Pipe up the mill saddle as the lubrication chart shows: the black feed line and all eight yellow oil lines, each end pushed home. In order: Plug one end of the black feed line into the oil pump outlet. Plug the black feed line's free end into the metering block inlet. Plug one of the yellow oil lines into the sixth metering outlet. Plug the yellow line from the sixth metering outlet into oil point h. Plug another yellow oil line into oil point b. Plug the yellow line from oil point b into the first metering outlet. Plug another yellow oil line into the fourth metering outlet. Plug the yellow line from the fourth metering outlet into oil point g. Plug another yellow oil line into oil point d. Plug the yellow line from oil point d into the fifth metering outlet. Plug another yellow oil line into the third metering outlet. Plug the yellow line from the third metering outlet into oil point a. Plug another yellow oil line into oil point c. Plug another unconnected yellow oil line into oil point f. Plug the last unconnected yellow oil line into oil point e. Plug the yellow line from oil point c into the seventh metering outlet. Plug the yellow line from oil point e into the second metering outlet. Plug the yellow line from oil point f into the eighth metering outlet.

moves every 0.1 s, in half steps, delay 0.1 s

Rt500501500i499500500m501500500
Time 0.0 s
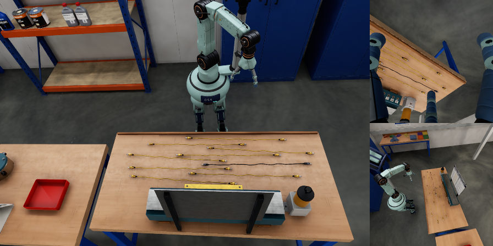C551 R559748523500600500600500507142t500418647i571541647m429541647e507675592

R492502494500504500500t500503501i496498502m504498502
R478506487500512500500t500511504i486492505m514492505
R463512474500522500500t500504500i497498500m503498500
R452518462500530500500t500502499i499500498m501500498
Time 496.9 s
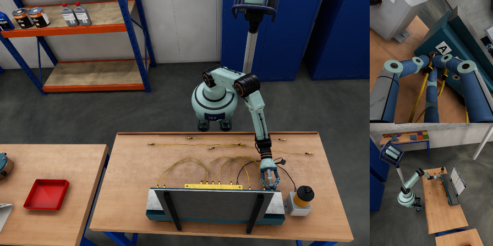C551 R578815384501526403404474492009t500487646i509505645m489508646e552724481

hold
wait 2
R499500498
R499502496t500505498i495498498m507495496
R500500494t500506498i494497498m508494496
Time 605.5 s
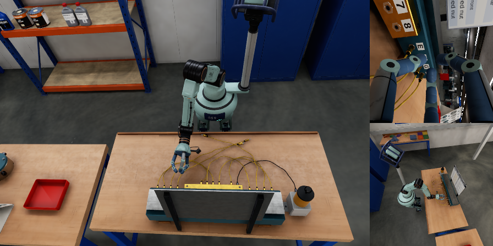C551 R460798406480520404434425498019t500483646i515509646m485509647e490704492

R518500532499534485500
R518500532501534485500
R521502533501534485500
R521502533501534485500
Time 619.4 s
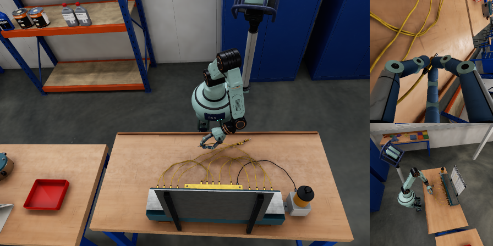C551 R492808450419552474449457575007t500488646i507504644m489510646e530696498

R491496463499468503500t500503498i501500500m503495498
R491496463499468503500i503501501m502496498
R492496460498466501500t500502499m501496499
R492494460496466501500i502502501
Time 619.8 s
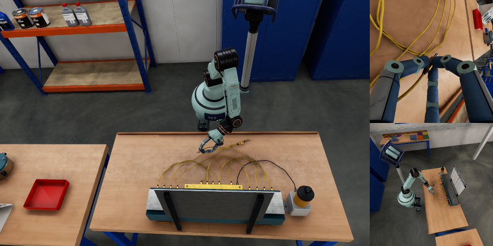C551 R490807441426550455433457561008t500488646i509504644m489510647e527695498

R490492461497468503500t500504499i499500500m504495498
R490492461499468503500t500505498m505495497
R487494460499468503500t500504498m505496497
R486492462499468503500t500503498i501500500m503496498
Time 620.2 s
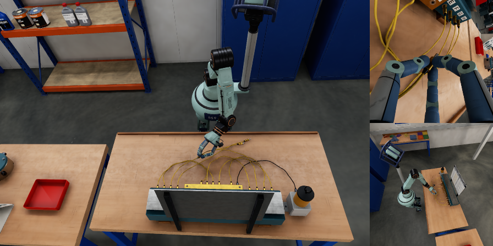C551 R488806431439548438421456544008t500488646i509505645m489510647e522694499

R489494464499468503500t500502499i502501501m502496499
R489496464499468503500m501497499
R490504467502470510500i500501500m502496498
R490508474502476518500
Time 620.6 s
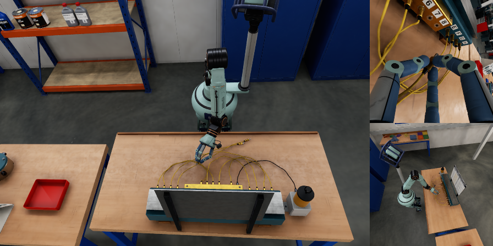C551 R486805423453547425415454524010t500488646i510505645m488510647e516693499

R491510476504478522500m502497499
R492512477504478522500t500504498i499499499m503496498
R491512480504478522500i500499500
R491512480504478522500
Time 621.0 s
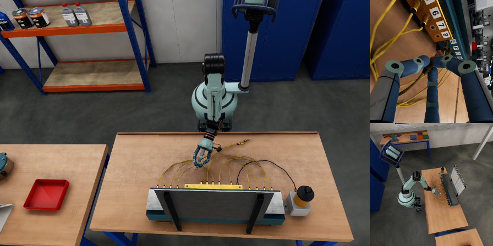C551 R484807417460542419421440508009t500488646i509505644m488510647e512697495

R491512480504476522500
R491514480504476524500
R491512480504478522500
R490512478504478522500
